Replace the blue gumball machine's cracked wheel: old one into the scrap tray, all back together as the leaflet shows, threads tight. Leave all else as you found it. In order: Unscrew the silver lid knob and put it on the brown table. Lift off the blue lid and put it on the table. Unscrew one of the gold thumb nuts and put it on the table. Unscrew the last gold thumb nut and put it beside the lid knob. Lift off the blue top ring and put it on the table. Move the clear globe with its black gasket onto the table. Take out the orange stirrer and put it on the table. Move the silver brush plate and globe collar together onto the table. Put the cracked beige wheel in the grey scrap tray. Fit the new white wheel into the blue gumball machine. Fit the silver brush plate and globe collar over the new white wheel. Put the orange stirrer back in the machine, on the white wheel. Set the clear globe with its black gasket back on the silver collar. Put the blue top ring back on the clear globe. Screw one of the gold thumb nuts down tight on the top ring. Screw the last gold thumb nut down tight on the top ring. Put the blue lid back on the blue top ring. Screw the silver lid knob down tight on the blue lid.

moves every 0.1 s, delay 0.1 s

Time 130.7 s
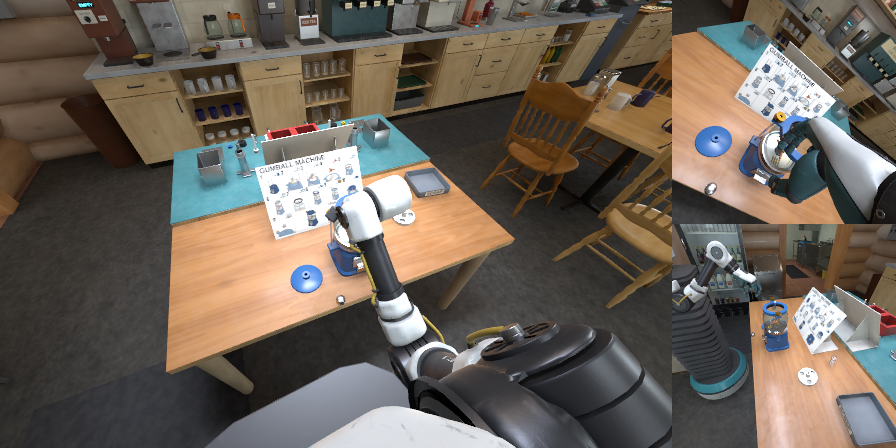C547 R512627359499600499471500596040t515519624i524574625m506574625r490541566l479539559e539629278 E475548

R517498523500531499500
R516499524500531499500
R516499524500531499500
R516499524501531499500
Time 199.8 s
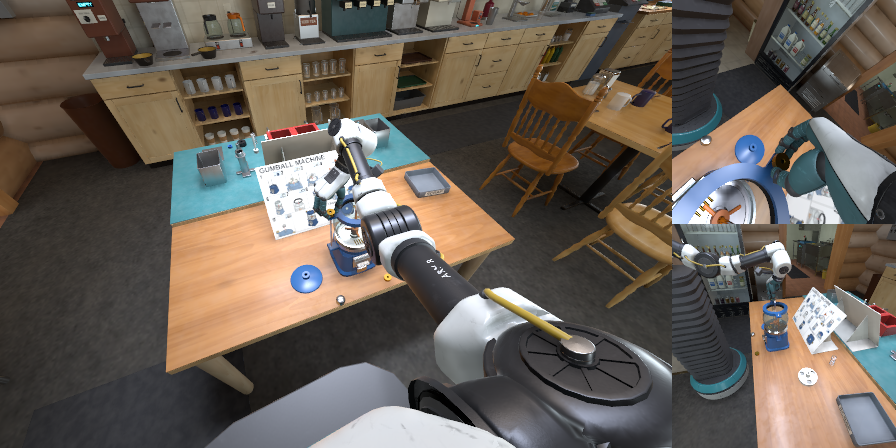C547 R497636383500600500416500446018t517531624i524563625m506565625r490542556l478542551e525590322 E475548

Rt497516494i499493498r500501500
Rt497514495i499494498m500494498
Rt499506498i499497499m500498499
R497498499500502500500t500499500i500501500m500501500r500499500
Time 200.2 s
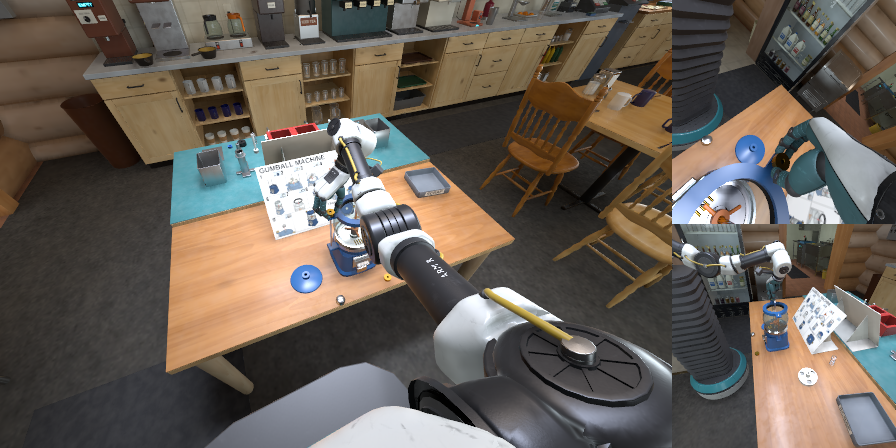C547 R497636383501600500416500446018t517531624i524563625m506565625r490543556l478542551e525590322 E475548

R498498499501514500500t500497500i500503500m500503500
R498498499500528500500t500496500i500505500m500505500
R499498498500537500500t498494500i500507500m500506500r500499503l500500502
R500498498500545501500t497494500r500499504l500499503
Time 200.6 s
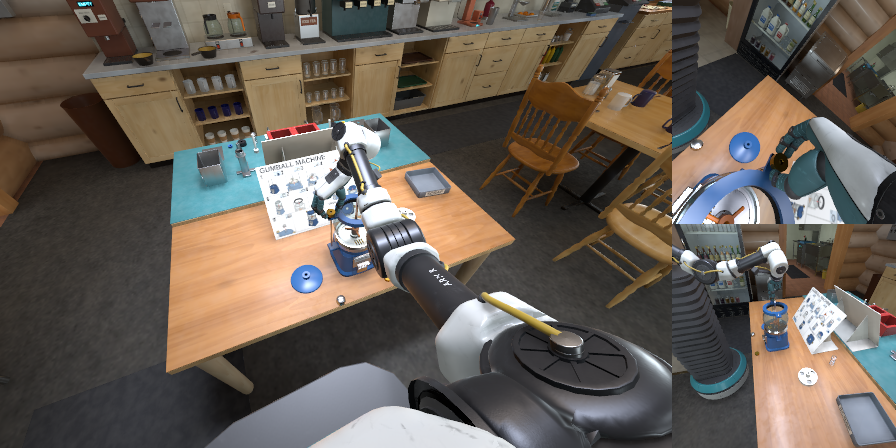C548 R497636383501600500406501467026t517526624i524567625m506568625r490541556l478542551e529596318 E475548

R500498497500554501500r500501505l501498506
R500499497500560500500t499498500r500499506l501498505
R499498498500562500500l500500503
R498498498500562500500l500500502
